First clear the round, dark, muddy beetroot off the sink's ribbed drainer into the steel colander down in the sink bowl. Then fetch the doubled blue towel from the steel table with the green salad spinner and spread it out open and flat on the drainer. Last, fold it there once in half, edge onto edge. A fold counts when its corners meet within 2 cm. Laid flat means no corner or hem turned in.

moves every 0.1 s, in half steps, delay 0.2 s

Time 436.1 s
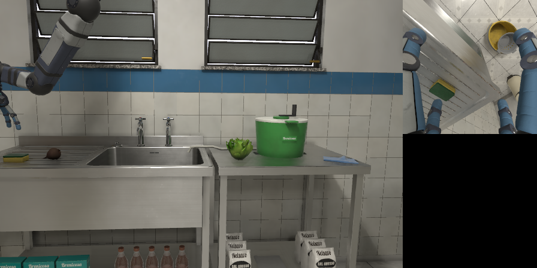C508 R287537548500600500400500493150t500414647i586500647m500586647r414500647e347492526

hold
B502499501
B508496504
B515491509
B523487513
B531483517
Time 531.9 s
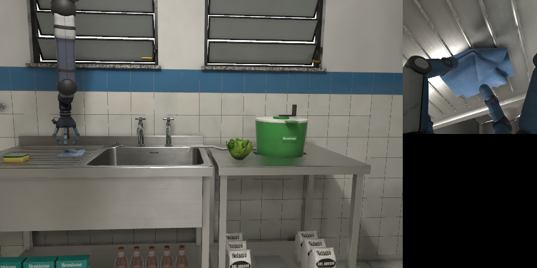C508 R311570650500600500592500540056t500464647i615500629m500535647r385500629e342493593

R514504503500464500500t500492500m500509500
R514502503500466500500
R516502504500464500500
R516504504500464500500
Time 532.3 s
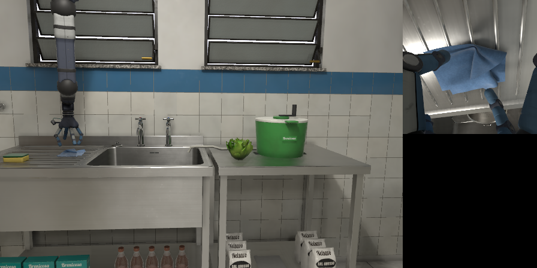C508 R315571651500600500575501566084t500450647i615500629m500550647r385500629e342493593

R513504505501464498500
R515502506501464498500
R515502506500464500500
R516502504500464500500
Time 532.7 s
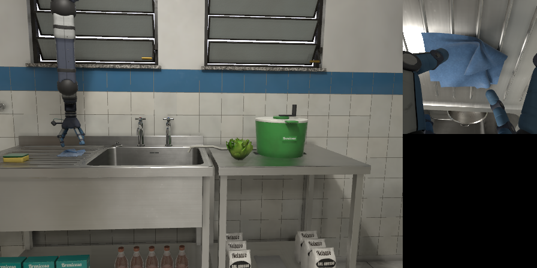C508 R317572652500600500558500582086t500449647i615500629m500551647r385500629e342493593

R514502503500464500500
R514504503500464500500
R515504506500464500500
R515502506500466500500
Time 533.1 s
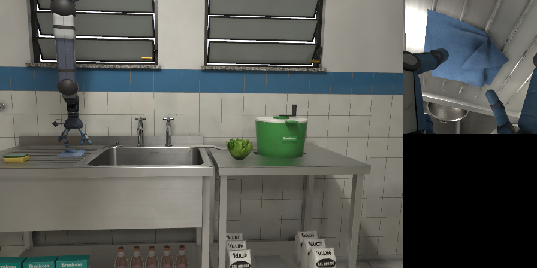C508 R321572653500600500534500594086t500449647i615500629m500551647r385500629e343493592

R513502505500468500500
R507502503500480500500
hold
hold
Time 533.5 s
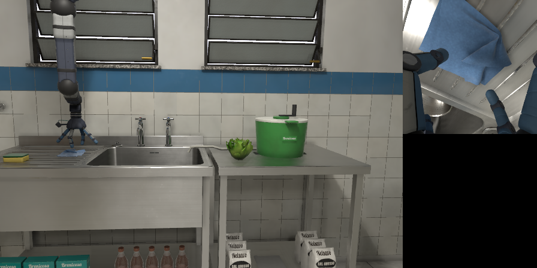C508 R324573654500600499509501600086t500449647i615500629m500551647r385500629e343493593

hold
R501520498503500499500
R501538498
R499542497
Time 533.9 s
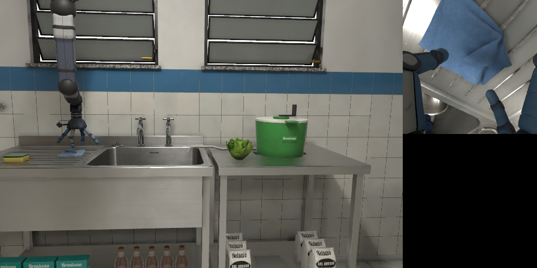C508 R324573655500600500506500600086t500449647i615500629m500551647r385500629e343493593

R498532499
R501518498
R500506500
hold
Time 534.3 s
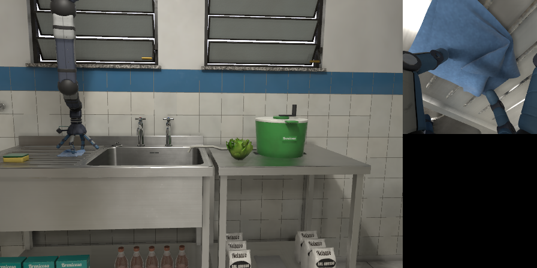C508 R324581654500600500506500600086t500449647i615500629m500551647r385500629e342493595

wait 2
R500502500
R500506500
R500506500
R500506500
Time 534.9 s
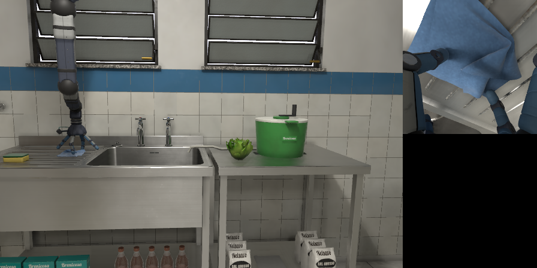C508 R324582654500600501506499600086t500449647i615500629m500551647r385500629e342493595

R500506500
R501506498
R501506498m501501500
Rt500501500m501502500
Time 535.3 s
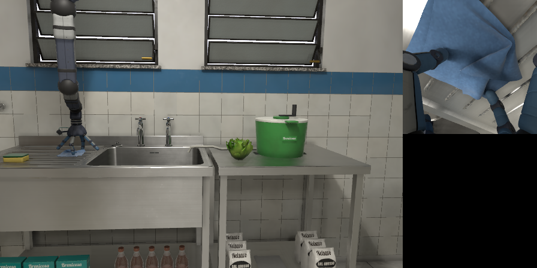C508 R324582654500600501506499600087t500448646i615500629m500550646r385500629e342492596

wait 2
R501504498t500498500m501505500
Rm501506500
Rt500497500
Rt500497501m500505501
Rt500495501m500506501
Rt500494501m500507501
Rt500493500m499506500
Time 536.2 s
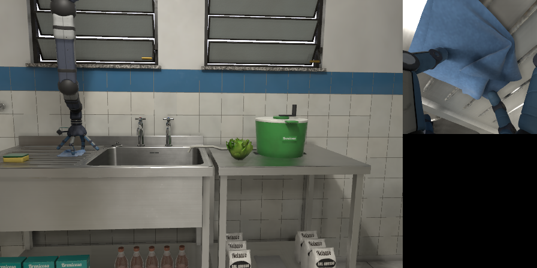C508 R324582655500600501506499600092t500447646i615500629m501555646r385500629e342493596

hold
Rt500492500m499508500
Rt500493500m499508499
Rt500493500m499508499
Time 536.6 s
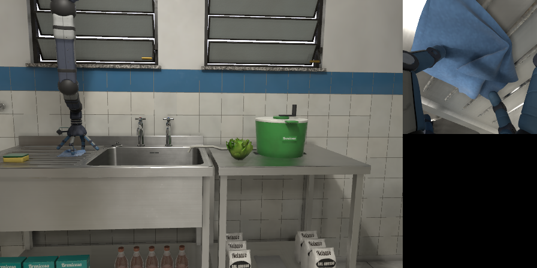C508 R324582655500600501506499600099t500443647i615500629m500557647r385500629e342493596

Rm500508499
hold
Rt500505500i499500501m500495501
Rt500510500i497500503m500487501r503500502
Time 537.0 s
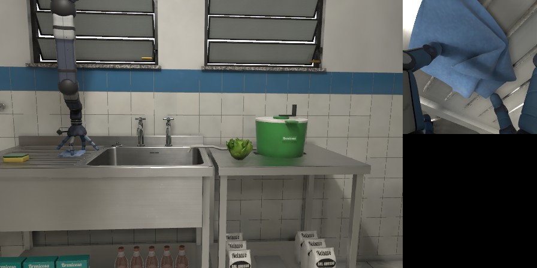C508 R324583655500600500506500600112t500436647i615500629m500564646r385500629e342493596

R501502498t500504500i499500500m500496500r500500499
Rm500498500r500500499
Rt500505500i499500500m500494500r501500501
Rt500507500i494500504m500490500r503500503
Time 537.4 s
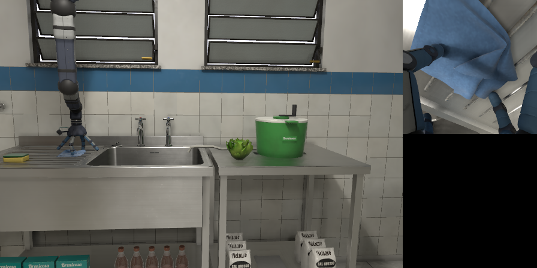C508 R324583654500600500506500600101t500441646i613500631m500558647r388500631e342492596

Rm500491500r505500504
Rt500507500m500494500r506500505
Rt500506500i497500503m500496500r506500505
R500498500500500500500r505500504
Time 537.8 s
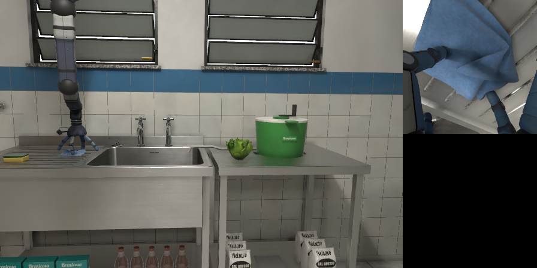C508 R324583654500600500506500600090t500445646i609500633m500551647r389500632e342493596

R500480500r505500503
R500456500t500504500m500497500r501500500
R496450500500492500500t500507500i498500502m500491499r501500500
R491460505500480500500t500500501i506500495m500499500r491500494
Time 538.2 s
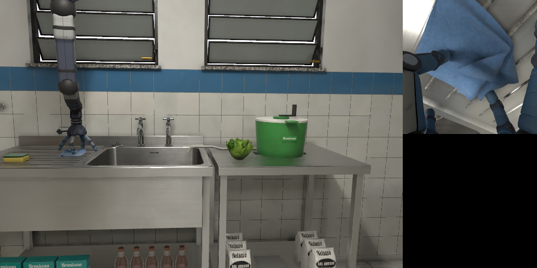C508 R324581654500600500506500600081t500451646i606500636m500548647r396500637e342493595

R503518499500504500500t500502500i509500493m500498500r489500492
Rt500503500m500497500
Rt500508500m500492500
Rt500510500m500489500
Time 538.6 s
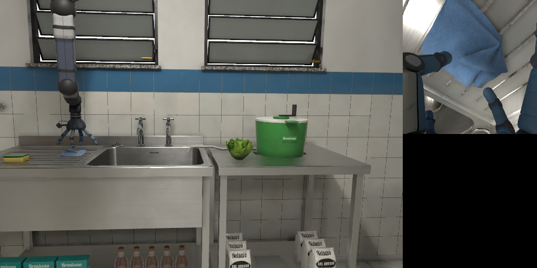C508 R323576655500600500502500600074t500454647i610500633m500544646r389500632e342493593

Rt500511500m500489500
R499500502t500512500m500489500
R493494506500488500500t500502500m500498500
R488490508500474500500t500505498i498500501m500493498r500501500
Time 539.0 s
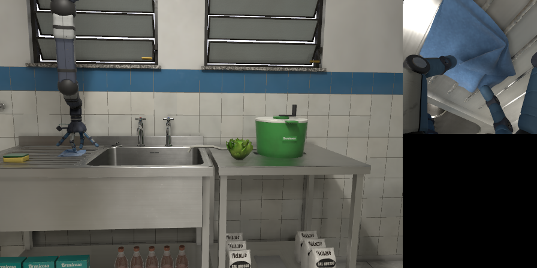C508 R324578654500600500505500600054t500465647i615500629m500535646r387500630e342493594

R485486511500466500500t500502500i499500500m500499500r499500499
R485486511500466500500t500504500i500500499m500496500
R482486512500466500500t500503501r498500498
R483486510498466499500t500501499i501500500m500497499r498500498
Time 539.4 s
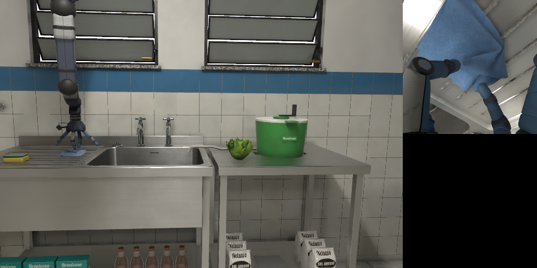C508 R322576656500600500490500599040t500471646i613500631m500528646r387500631e342493595

R485484511500466500500t500505498i499500501m500492497r501500500
R485484511500466500500t500499500i501500500m500501500r498500498
R485488509500468500500t500502500i499500501m500498500r498500498
R487488512500472500500t500504499i495500504m500495499r499500499
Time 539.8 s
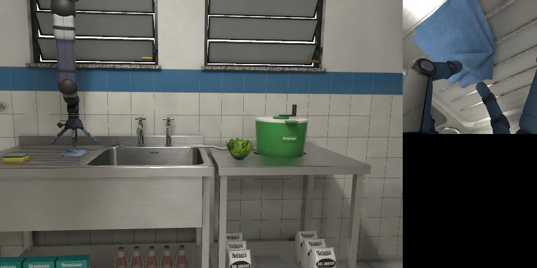C508 R318572658500600500465500594034t500474646i615500629m500525645r388500632e341492597

R493494506500484500500t500507498m500492497r504500503
Rt500498501i502500498m500502501r496500496
Rt500496502r496500496
Ri510500492r494500495
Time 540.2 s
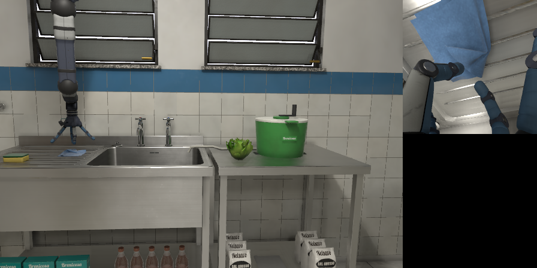C508 R316570660500600500448500585025t500479645i608500635m500520644r392500635e340492599

hold
Ri503500497r496500497
Rm500501501r496500497
Rr496500496
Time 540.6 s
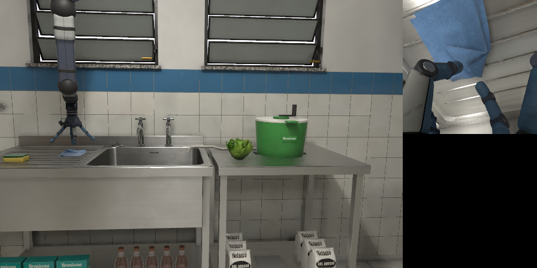C508 R316570660500600500448500585034t500475646i614500630m500524646r391500634e340492599

R502500496t500502500m500499500r496500496
R510504480
R521510465501502503500t500504499i498500501m500494498r497500497
R527516455t500501500i500500501m500499500r496500496
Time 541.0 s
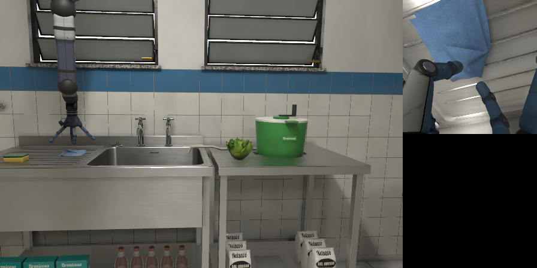C508 R316570660500600500448500585034t500475647i615500629m500525647r390500633e340492599

R526518457502502501500
R521526465502502501500t500503499i499500501m500496499r496500497
R516534476502502501500t500501500i501500500m500500501r495500496
R509536489m500498500
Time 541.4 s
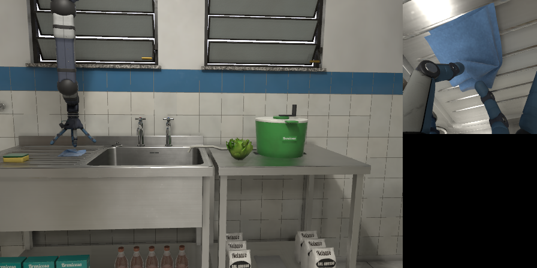C508 R321573652499600501449499586029t500478646i614500629m500523646r390500633e343493590

R502532494t500504499i498500502m500495498r500500499
R500518500t500500501i501500500m500500501r499500499
Rm500501501r498500498
Ri501500499
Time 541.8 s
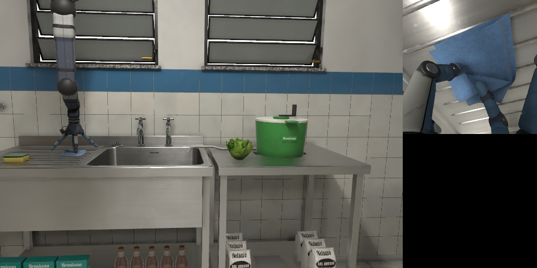C508 R323580648499600502450498586025t500479646i614500629m500521646r387500631e344493588

hold
Rt500499500i501500499
R500502500r497500497
R500504500
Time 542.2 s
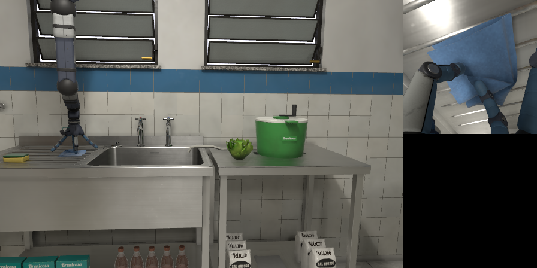C508 R323581648499600502450498586026t500479647i613500631m500521647r388500631e344493589

R500506500
R500506500
R500504500
R500504500
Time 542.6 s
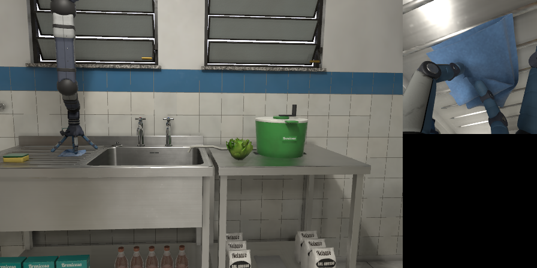C508 R323582648499600502450498586027t500478647i613500630m500521647r388500631e344493589

R500506500
hold
hold
Rt500498500m500503500
R499504502t500495500m500507500
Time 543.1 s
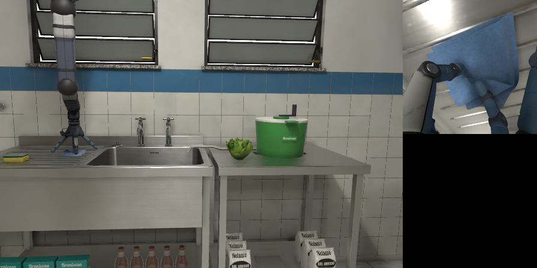C508 R323582649499600502450498586025t500479646i613500630m500520646r388500631e344493589

R496504505t500497500m500505501
R495502507t500493500m500508501
R495502507498500499500t500494501m500507502
R495504507t500490501m501511501
R494502508
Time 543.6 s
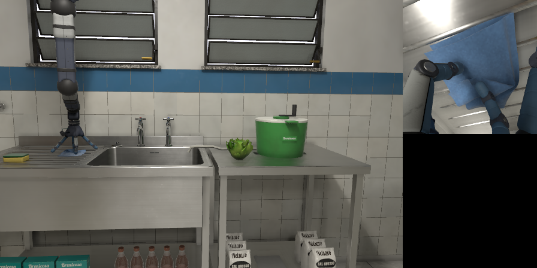C508 R322582650499600502450498586032t500476646i613500630m500524646r388500631e343493590

R495504507t500490500m501514501
R495504507m500511501
R495504507498500499500t500490500m500513501
R496504505t500488501m500515501
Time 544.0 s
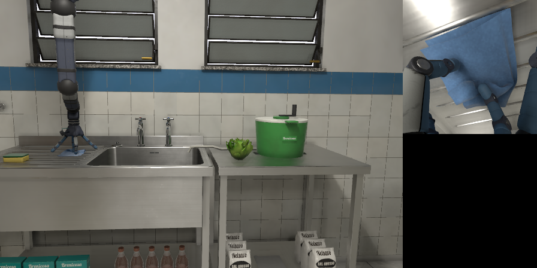C508 R321582651499600501450499586047t500468646i613500630m501531646r388500631e342493593

R498502504t500487501m499518501
R500504500t500489501m499517501
Rt500495500i501500499m499507501r498500498
Rt500505500i500500499m500493500r499500499
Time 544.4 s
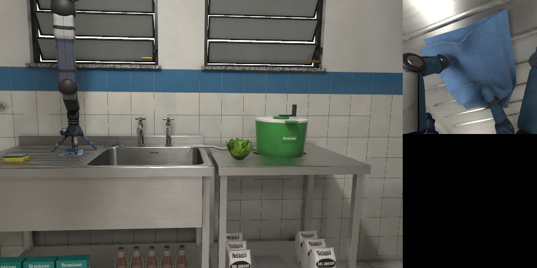C508 R320582653499600501450499586072t500455646i613500630m500543646r388500631e342493595

Rt500510499i497500503m500484499r502500502
Rt500510499i494500505m500484498r505500504
Rt500507499i493500505r507500505
Rt500505500i493500505r507500505
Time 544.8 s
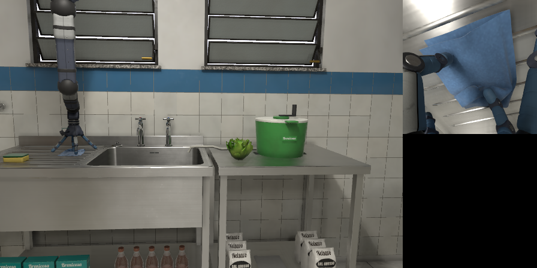C508 R320582653499600501450499586061t500460646i610500633m500538645r390500633e342493595

Ri494500504m500498500r506500504
Rt500501501i495500503m500500502r505500503
Ri497500502m500501502r503500502
R500500500i499500500r501500500
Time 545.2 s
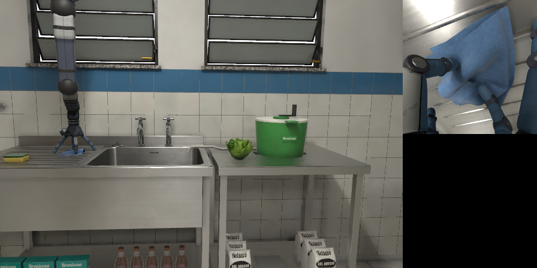C508 R320583653499600500450499586048t500466645i604500638m500530644r397500638e342493595

Rt500496501i503500498m500506502r496500497
Rt500489501i509500493m500514502r491500493
Rt500484501i512500491m500520502r488500491
Rt500485500i511500492m500519501r490500493
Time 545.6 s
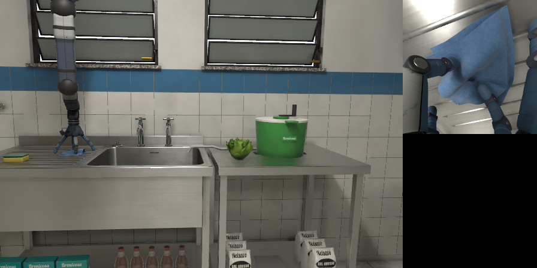C508 R320582653499600500450499586048t500466646i601500639m500530645r399500639e342493595

Rt500489500m500517501r494500495
Rt500492500i503500497m500514500r497500497
Rm500512500
Rm500510500
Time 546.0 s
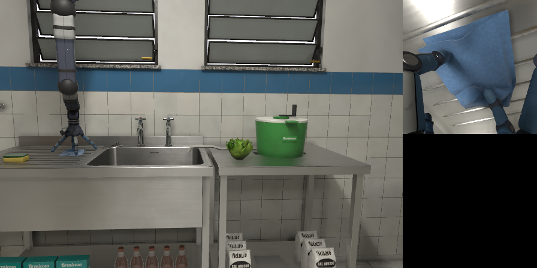C508 R320582653499600501450499586082t500449646i614500630m500547646r387500631e342493595

R501494498m500504500
R502482496t500504500i499500501m500493500r500500501
R499470497t500509499i497500503m500484499r503500503
R498462499t500510499i494500505m500484499r506500505
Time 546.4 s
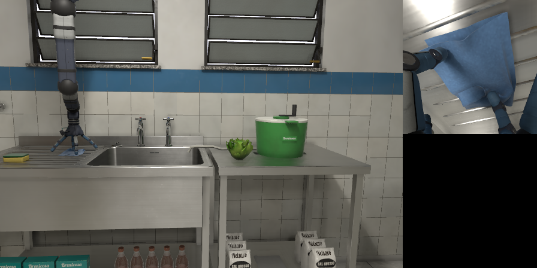C508 R320582653499600501450499586094t500446647i614500629m500556646r386500629e342493595

R500462500t500499500i501500499m500501500r499500500
R502466501m500507501
R500480500
R500494500
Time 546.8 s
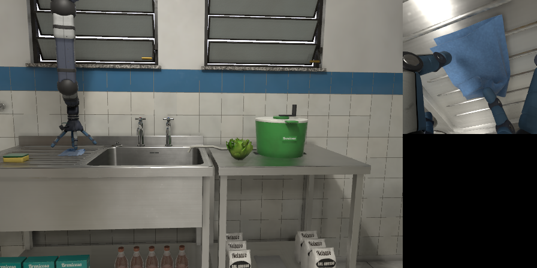C508 R320574652499600501450499586073t500454646i610500632m500542645r389500632e343493592

R500500500
hold
R499500502500502500500
R500502504500512500500
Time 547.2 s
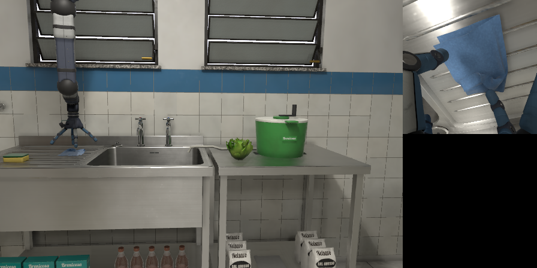C508 R321572652499600500450499586085t500449646i614500629m500550646r386500629e343493591

R501504509500522500500
R502506512498532499500
R504506512498536499500
R504506512500538500500
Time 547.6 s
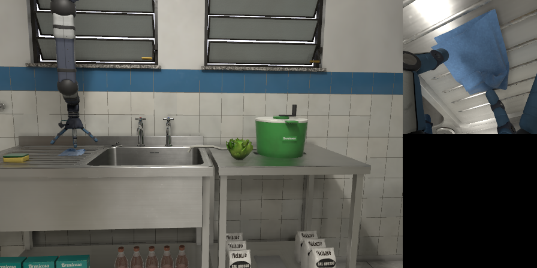C508 R321573654500600500463500593086t500449646i614500629m500550646r386500629e342493593

R504508512500540500500
R503508514500540500500
R502508512500538500500
R503512510500532500500
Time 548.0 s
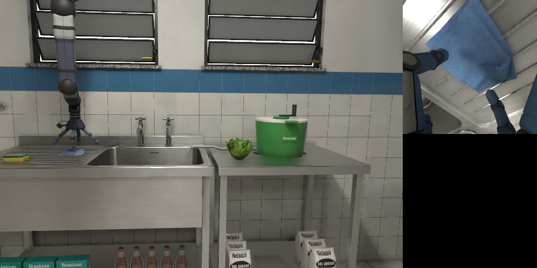C508 R321574656500600500488500599086t500449646i614500629m500550646r386500629e342493595

R501518509500526500500
R500528506500514500500
R500536500
R500526500
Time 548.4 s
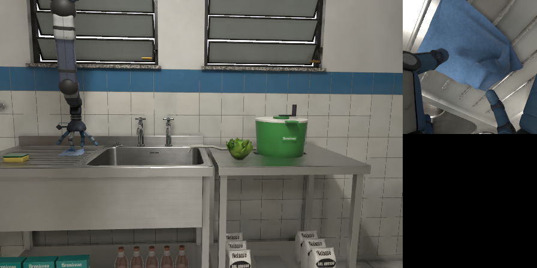C508 R322577659500600500510500599086t500449646i614500629m500550646r386500629e341492598

R500510500502500501500
hold
hold
hold
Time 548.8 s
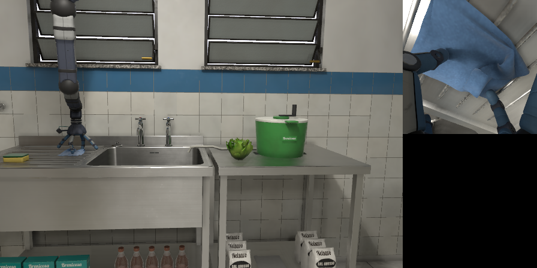C508 R322582659500600500511500599086t500449646i614500629m500550646r386500629e340492600

R500502500
R500506500
R500506500
R500504500
R500506500
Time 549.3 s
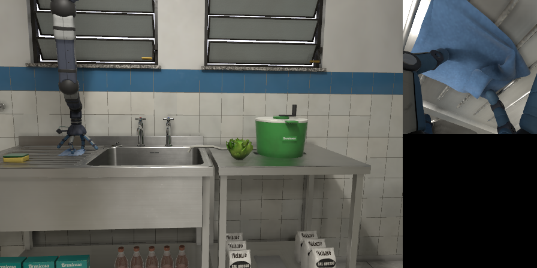C508 R322582659500600500510500599086t500449646i614500629m500550646r386500629e340492600

hold
hold
Rt500501501m500502501
R501504498
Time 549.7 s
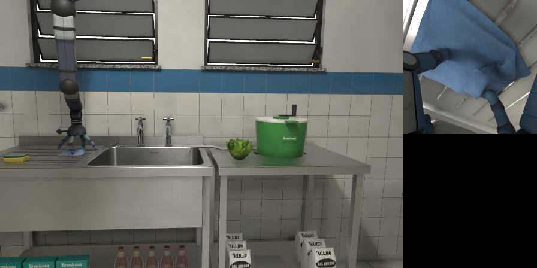C508 R322582659500600500510500599086t500448647i614500629m500550646r386500629e340492601

Rt500502501
Rm501502501
hold
R500500500t500498500m501506501
Rt500495499m501508500
Rt500494500m500508500
Rt500496500m500506500
R501496498t500499500m500504500
R501488498
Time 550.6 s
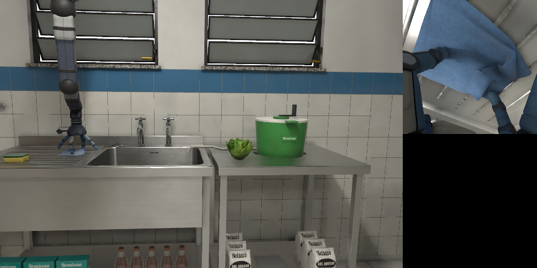C508 R322582659500600500510500599095t500445647i614500629m501556647r386500629e340492601

R501478498t500504499i499500501m499494499r501500501
R500466500t500508499i497500503m499487499r505500504
R500468500t500499500i501500500m499500500r499500500
R500484500m500501500
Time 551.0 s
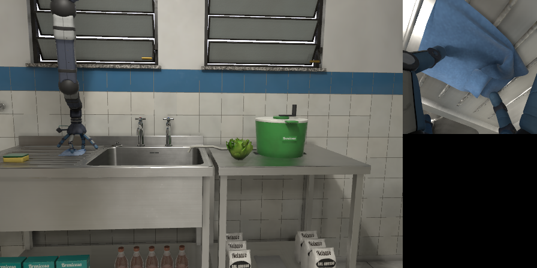C508 R322579658500600500510500599095t500446646i614500629m500557647r386500629e341492598

R500496500t500496500
Rt500498500m500501500
hold
R502502505t500503500m500497500
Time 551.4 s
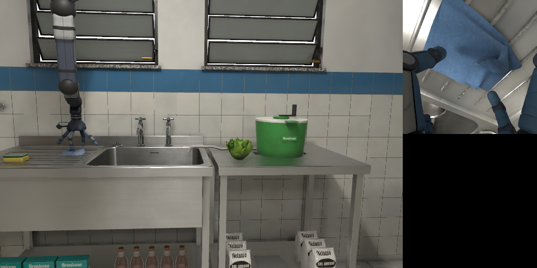C508 R322576658500600500510500599095t500445646i615500629m500555647r385500629e341492598

R503504514503498499500t500507500m500493500
R504504523505496498500t500510500m500490500
R503504525507496499500t500511500m500488500
R504508523t500502500m500497500
